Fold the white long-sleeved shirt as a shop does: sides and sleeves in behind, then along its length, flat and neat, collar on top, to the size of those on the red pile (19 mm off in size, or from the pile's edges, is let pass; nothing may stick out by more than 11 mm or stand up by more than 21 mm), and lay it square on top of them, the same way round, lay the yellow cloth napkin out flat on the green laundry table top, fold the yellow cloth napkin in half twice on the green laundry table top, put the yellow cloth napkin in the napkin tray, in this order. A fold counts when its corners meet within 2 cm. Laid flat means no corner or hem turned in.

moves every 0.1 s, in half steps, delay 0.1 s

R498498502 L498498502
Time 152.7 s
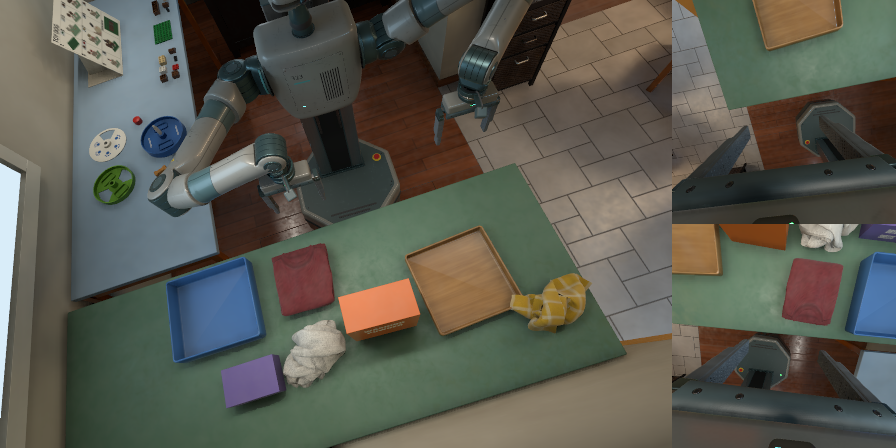C566 R432739365500600500403500476128e354703362 L551741413500600500403500476128e590656487

B504500500
B513500500
B526500500
B537500501
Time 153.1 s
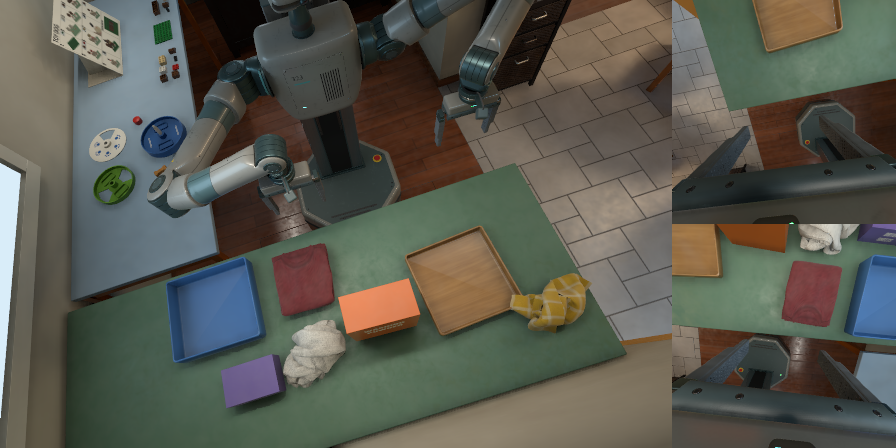C566 R433738362500600500403500476128e354703360 L552741410500600500403500476128e591656484

B545501501
B548501500
B547500500
B541500501
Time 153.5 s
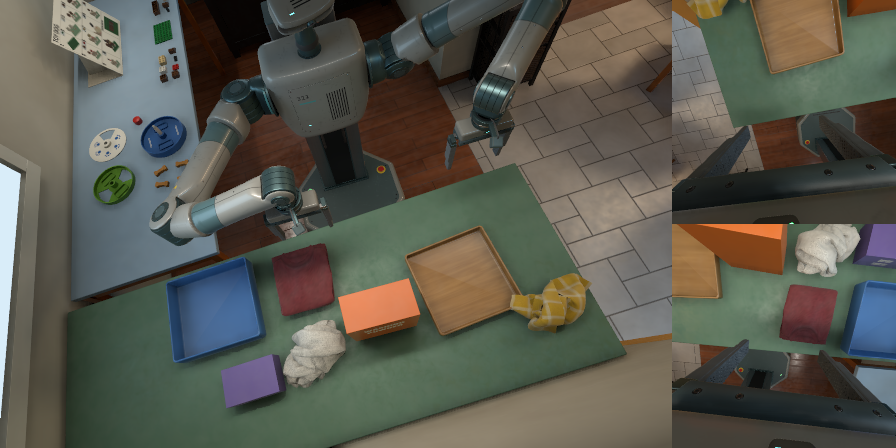C566 R438739341500600501403500476128e359703342 L557742389500600501403500476128e595656466

B533500501
B521500500
B509500500
hold
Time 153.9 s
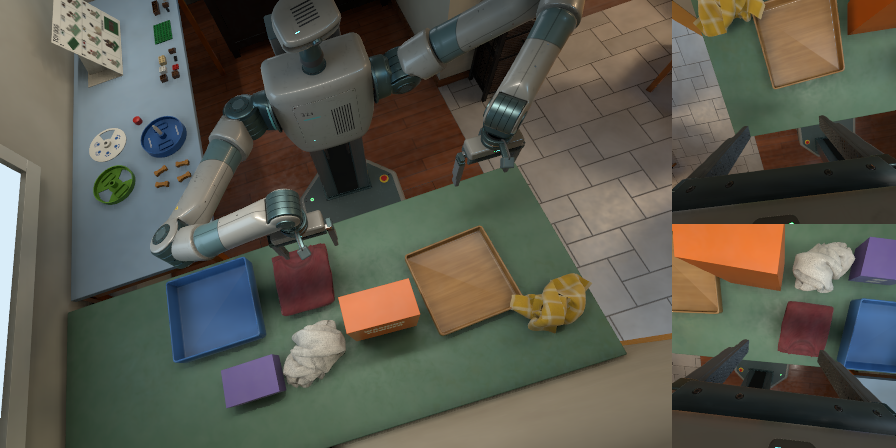C566 R441739329500600501403500476128e363702327 L560742378500600501403500476128e599656453

hold
hold
hold
hold
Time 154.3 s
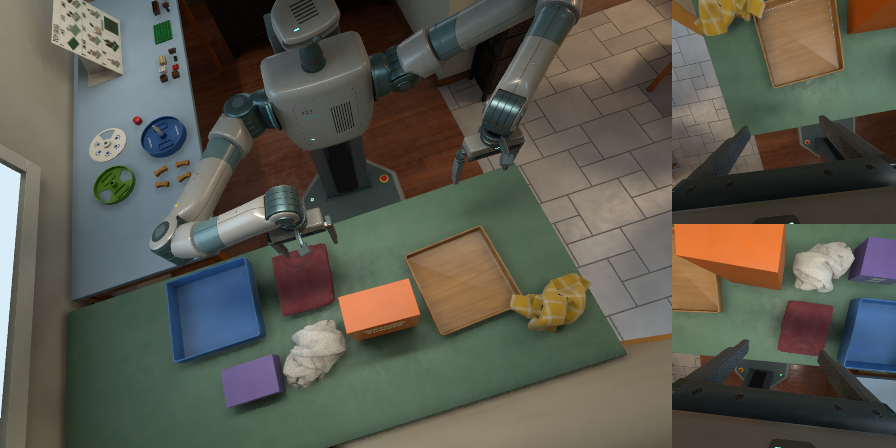C566 R441739330500600500403500476128e363702327 L560741379500600500403500476128e599656453

hold
hold
hold
hold
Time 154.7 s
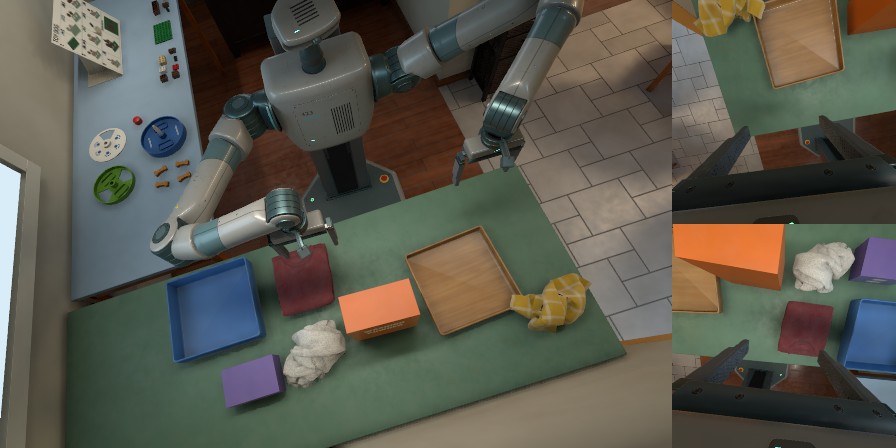C566 R441739330500600500403500476128e363703327 L560741378500600500403500476128e599656452

hold
R502500498500504500500e502494500
R506500492500510500500e502484502
R517498485500520500500e508470502
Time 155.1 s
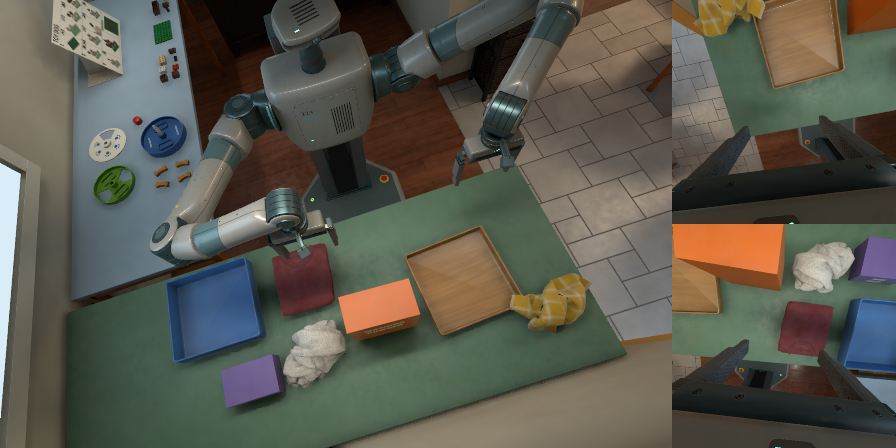C566 R442739329500600500403500477128e363702327 L560741378500600500403500476128e599656452

R525496477500530500500e514458503
R535494473500538500500e522450503
R539494469498540500500e526446503
R539494467498542500500e528450503
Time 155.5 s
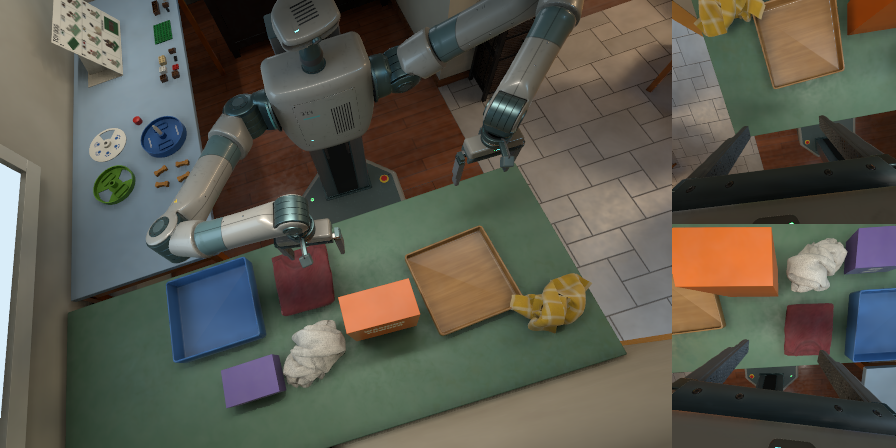C566 R447739325499600501400499495128e365696327 L560741378500600500403500476128e599656452

R537494465498542498500
R535496463498542498500
R537496463498540498500
R537496465498540500500e540488496
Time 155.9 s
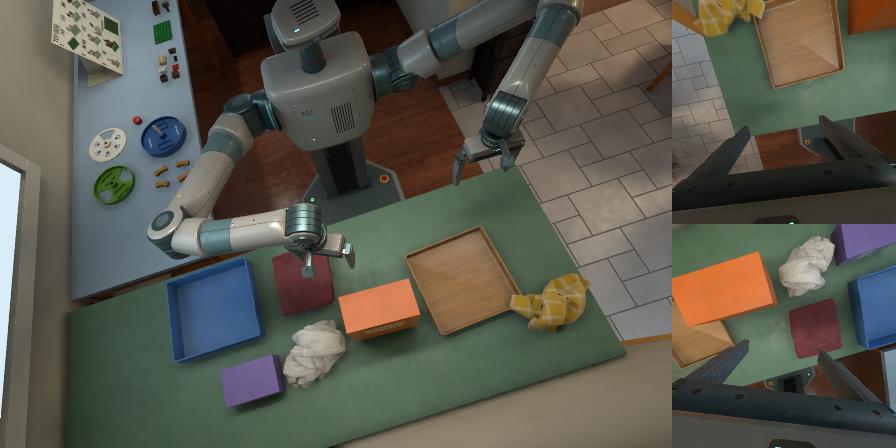C566 R454738319500600500402500520128e370689327 L560741379500600500403500476128e599655452

R535496467500540500500
R535494467498542500500
R537494467498542498500
R537496469498542498500
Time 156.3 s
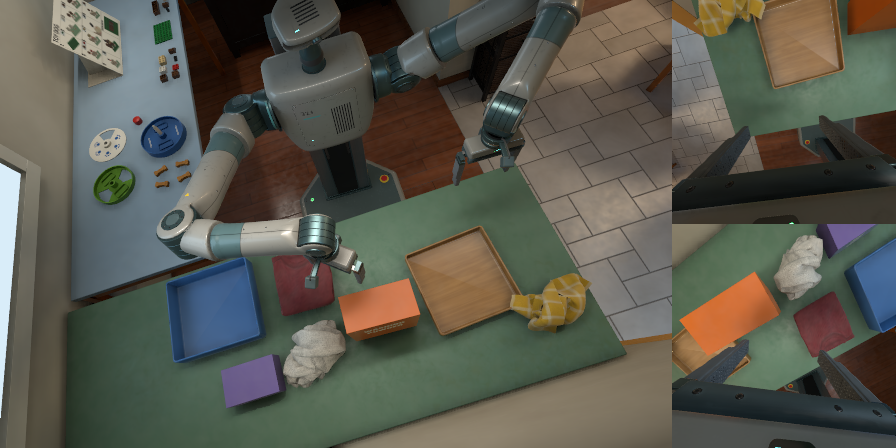C566 R460738313499600500410499544128e378687327 L560741378500600500403500476128e599656452

R535496469500540498500
R535496467498540500500
R535496465498540500500
R537496463498542500500
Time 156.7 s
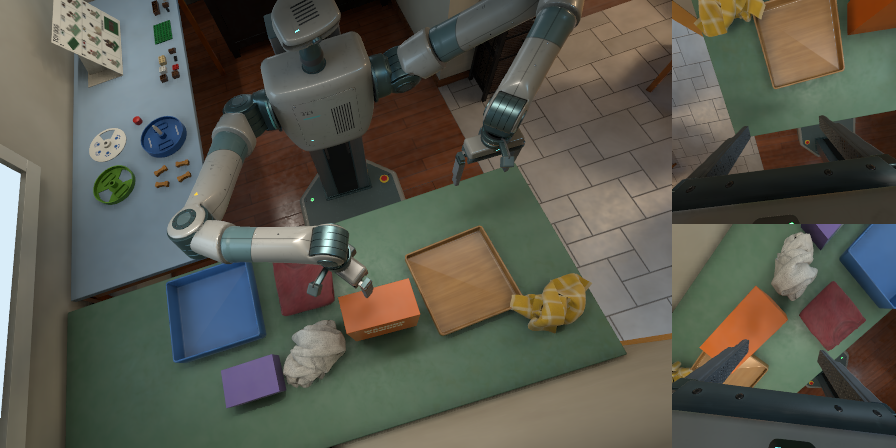C566 R467737307500600500424499565128e385685326 L560741378500600500403500476128e599656452

R537494463498542500500
R537494465498540500500
R537494467498540498500
R537496467498540498500
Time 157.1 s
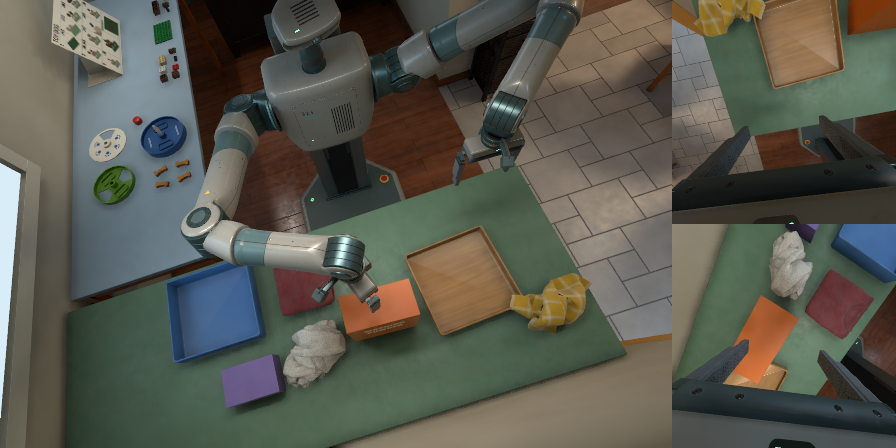C566 R474737301499600500443499582128e394684326 L560741378500600500403500476128e599656452

R537496467498542498500
R537496467498540500500
R535496471498538500500
R527496479498530500500
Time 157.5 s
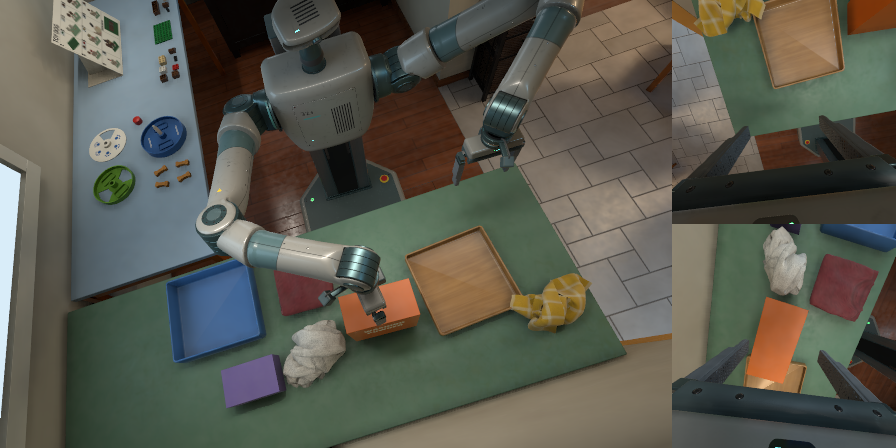C566 R481736295500600500465500594128e403684327 L560741378500600500403500476128e599656452

R517496485498520498500
R506496492500510498500
hold
R498498502500502500500
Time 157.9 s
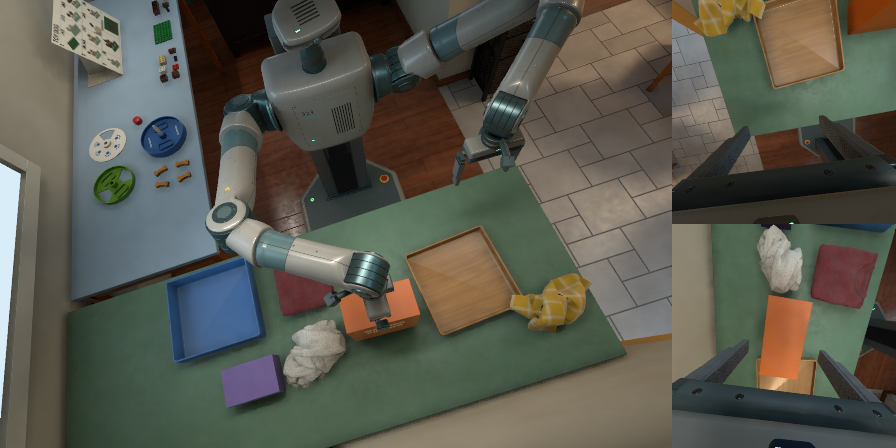C566 R485736292500600500476500597128e408684327 L560741378500600500403500476128e599656452

hold
hold
hold
hold
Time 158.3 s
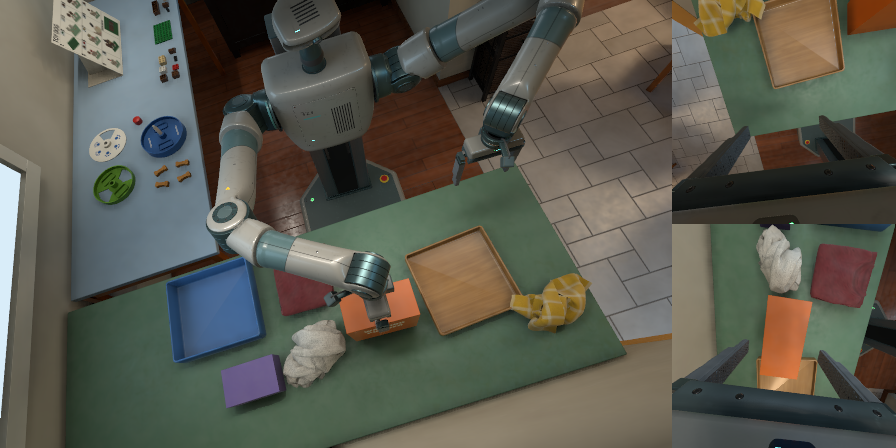C566 R485736292500600500477500597128e409683328 L560741378500600500403500476128e599656452

R496498502
R494498502
R494496504
hold
hold
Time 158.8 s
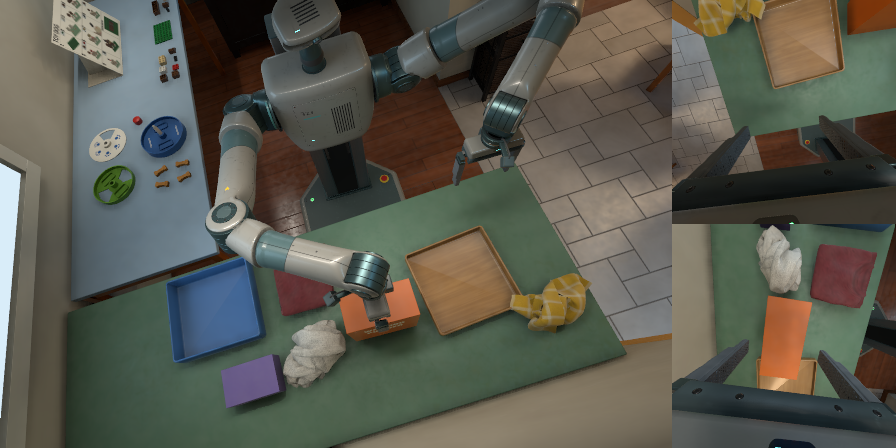C566 R484736292500600500477500597128e408683328 L560741378500600500403500476128e599656452

hold
R498508502
R498520500
R500540500
R502558502e500528492
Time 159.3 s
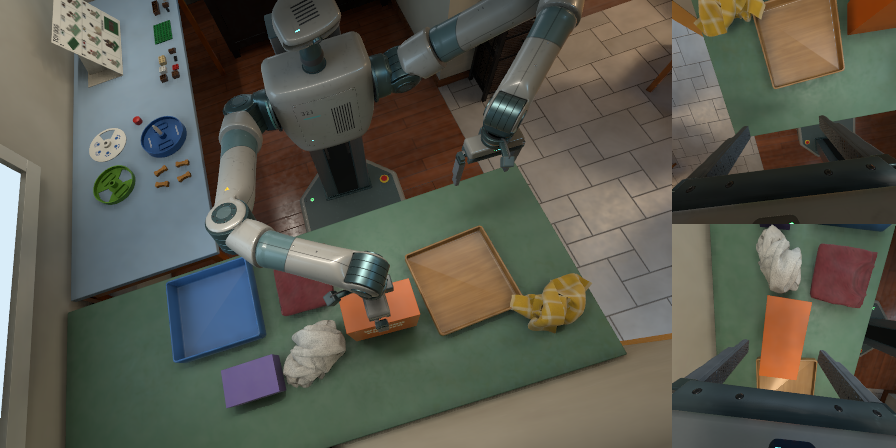C566 R484737292500600500477500597128e408684327 L560741379500600500403500476128e599656452

R502572502
R500578500
R500584502
R502586504
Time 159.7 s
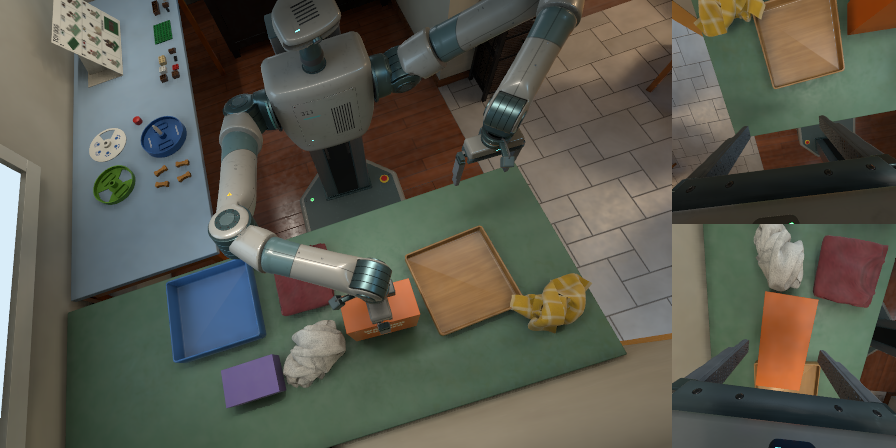C566 R485748292500600500477500597128e407689326 L560741378500600500403500476128e599655452

R504582504
R504574504
R502558504
R500540502
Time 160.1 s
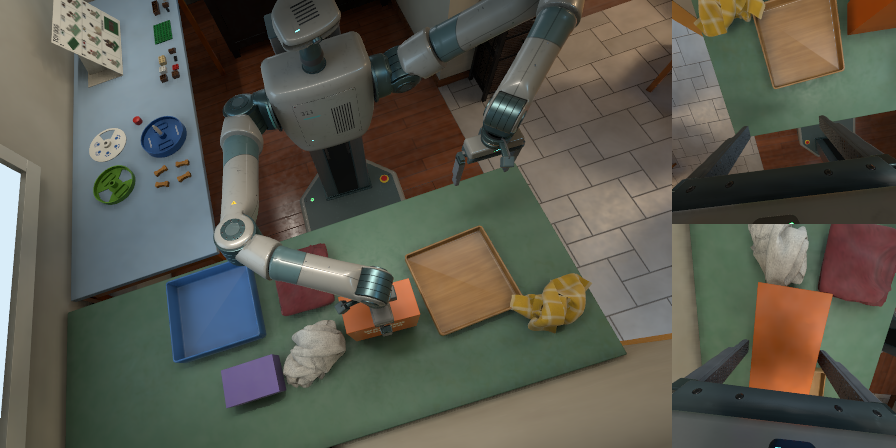C566 R486763292500600500477500597128e407698324 L560741378500600500403500476128e599655452

R498520502
hold
hold
hold
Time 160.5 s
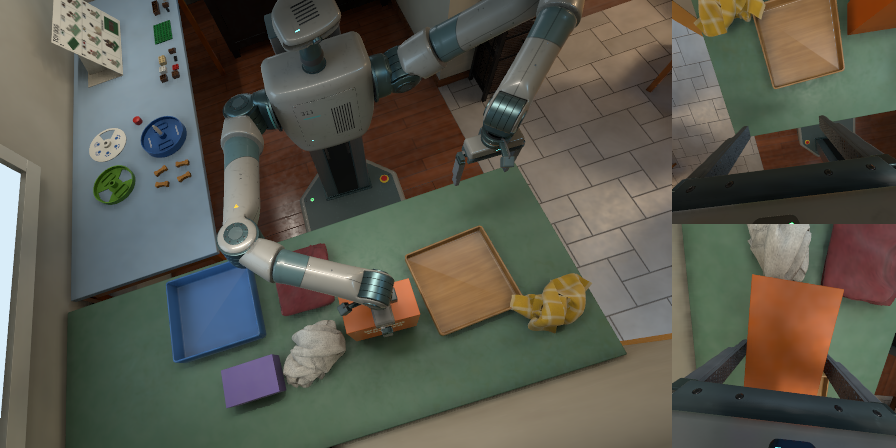C566 R486769292500600500477500597128e407701323 L560741378500600500403500476128e599655452

R498498502498500498460
R498498502500500498460
R498498502500500500469
hold
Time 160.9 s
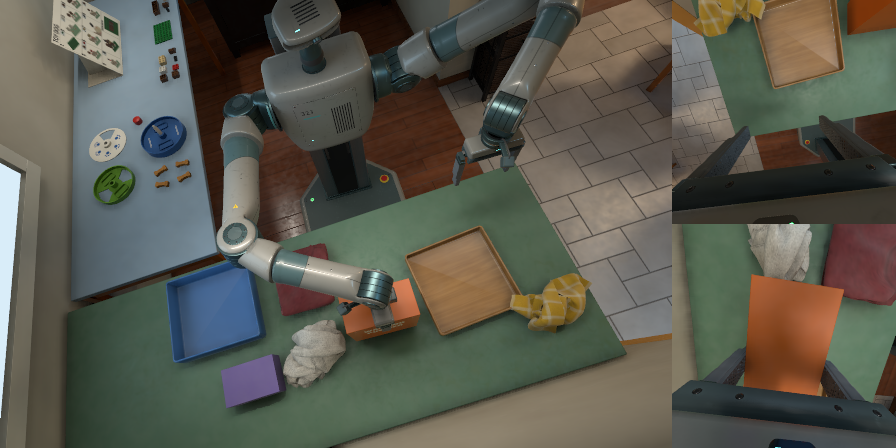C566 R486769292500600500477500597100e406701323 L560741378500600500403500476128e599655452

R498498502500498500490
R498498502500498500490
R498498502500498500490
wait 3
R498490502
R498484502
R498476504
R500468504
R500462504
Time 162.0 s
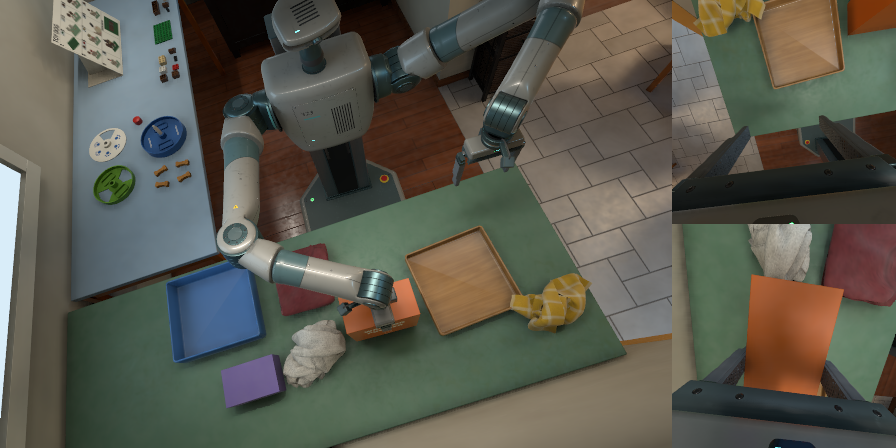C566 R486769292500600500476500597100e406701323 L560742378500600501403500476128e599656452

R500458506
R500456506
hold
hold
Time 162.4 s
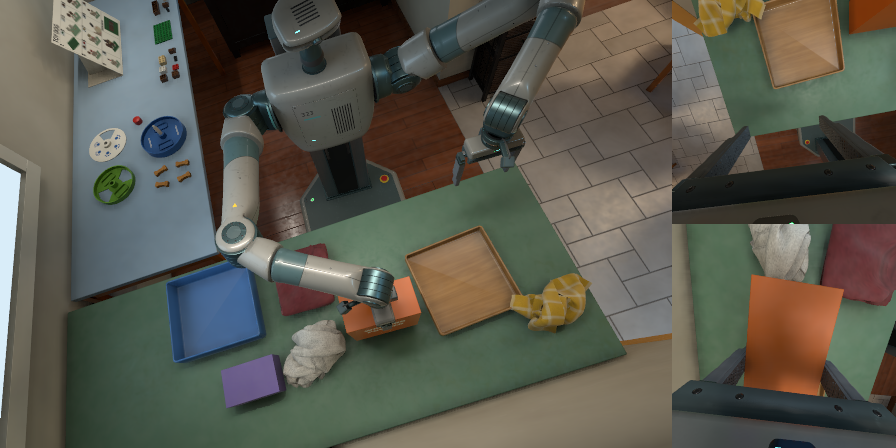C566 R487765293500600500476500597100e407698324 L560741378500600500403500476128e599655453

hold
hold
hold
hold
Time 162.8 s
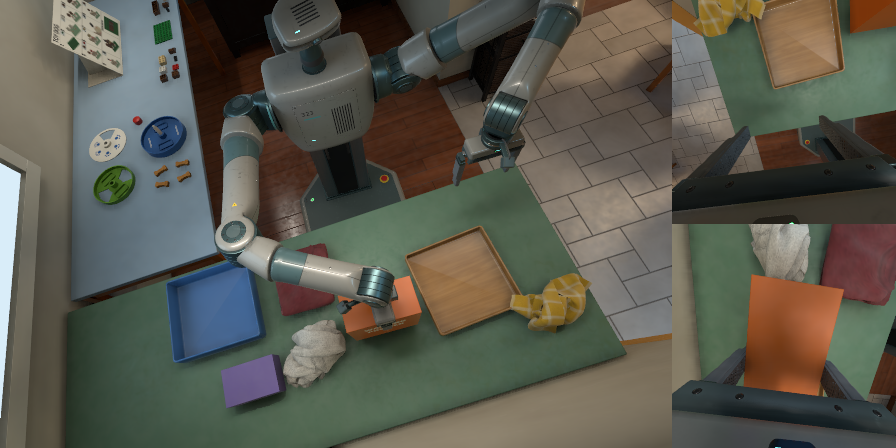C566 R487763293500600500476500597100e407698324 L560741378500600500403500476128e599655453

hold
R496484504
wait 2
R496476510
R493462516
R489436526
R485414533
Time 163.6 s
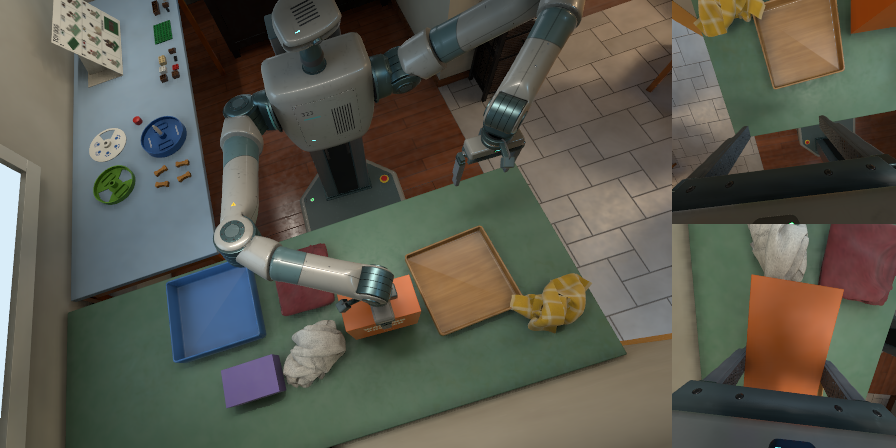C566 R486762294500600500476500597100e406697324 L560741378500600501403500476128e599655453

R483402539
R480402543
R477412539
R477424535
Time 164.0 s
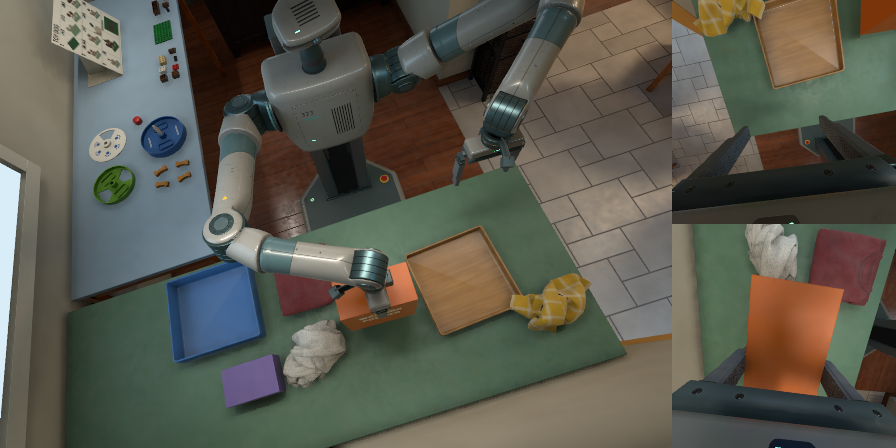C566 R484749299500600500476500597100e403689325 L560741378500600500403500476128e599655453

R473442531
R471458531
R463470531e464486503
R453476530
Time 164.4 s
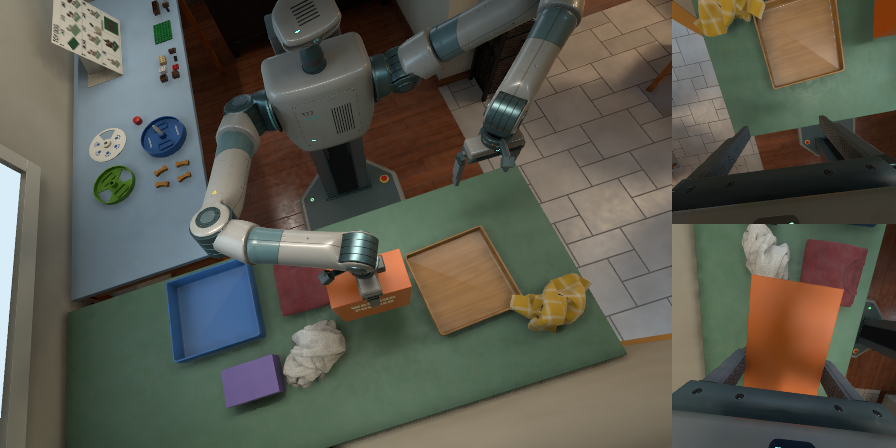C566 R480740305500600500476500597100e398684326 L560741378500600500403500476128e599655452

R441476526
R433476525e440492506
R423478521
R415480519e424496509
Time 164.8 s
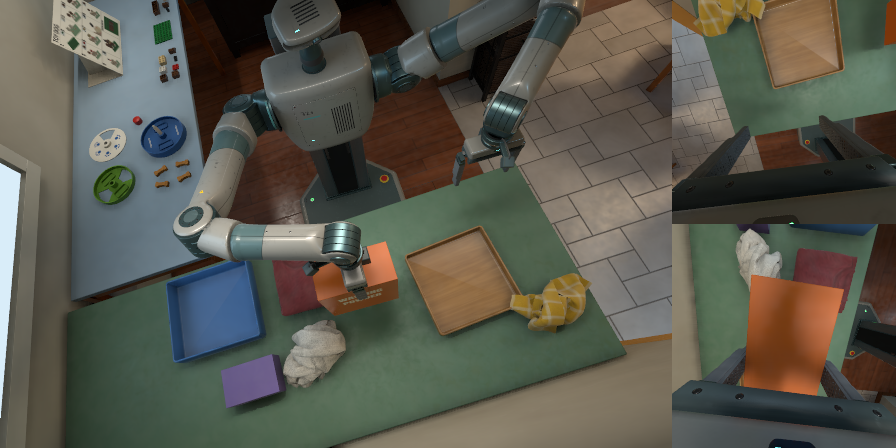C566 R471738309501600500476500597100e388683327 L560742378500600501403500476128e599655452

R407482517
R403484516e413500515
R399484514
R395482514
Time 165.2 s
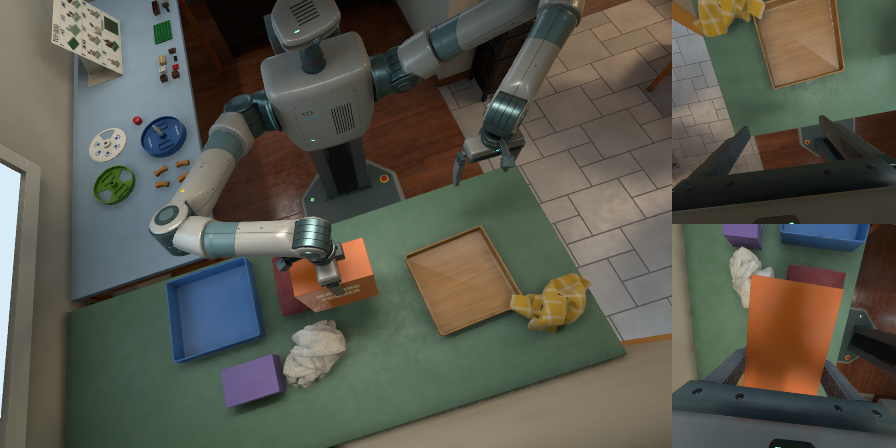C566 R456737312501600500476501597100e373683328 L560741378500600500403500476128e599655452

R393482514e407504529
R393482514
R396482508
R400482502
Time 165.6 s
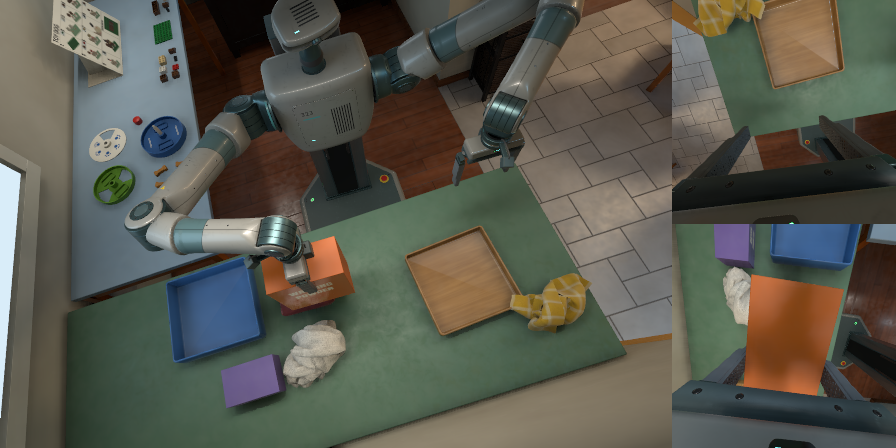C566 R438736314501600500476500597100e356684333 L560741378500600500403500476128e599656453

R406484498e425510533
R410486499
R414486497
R414488495
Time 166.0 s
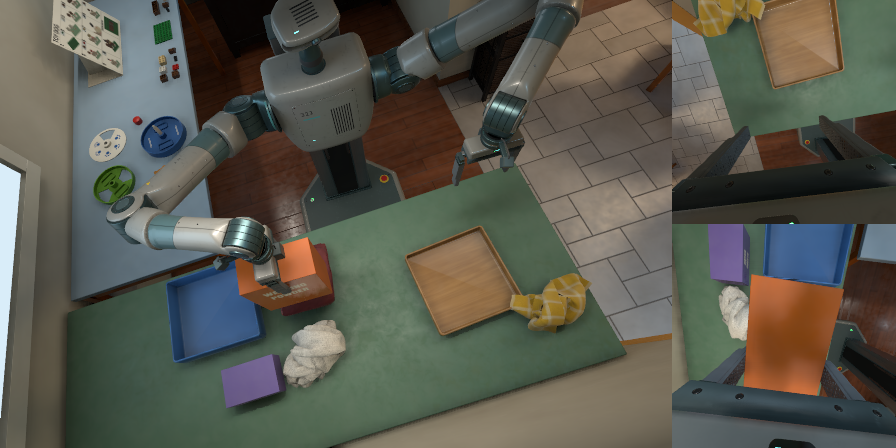C566 R421736313501600500476500597100e342687339 L560741378500600500403500476128e599656453

R416490493e443514534
R416490493
R420488495
R422484497
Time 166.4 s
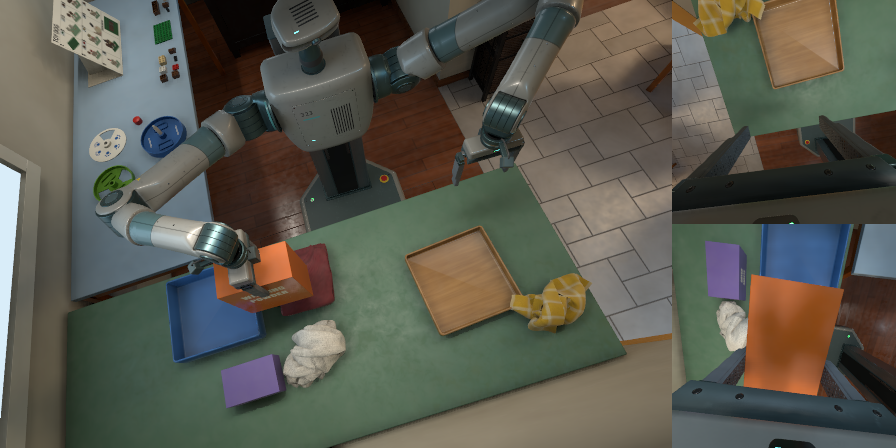C566 R406736311501600500475500597100e331690345 L560741378500600500403500476128e599656452

R422484499e453510536
R420484499
R420486497
R420486495
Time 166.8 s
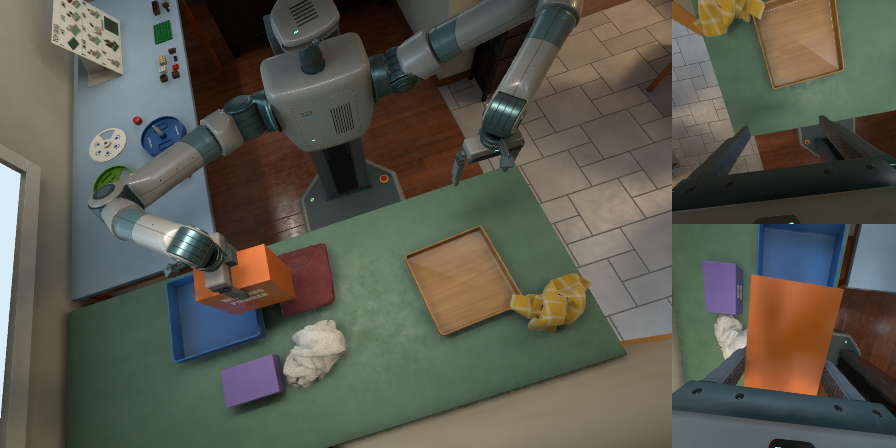C566 R392736310501600500475500597100e322693352 L560741378500600501403500476128e599656452

R420488493
R420488491e465512535
R418486487
R416484487
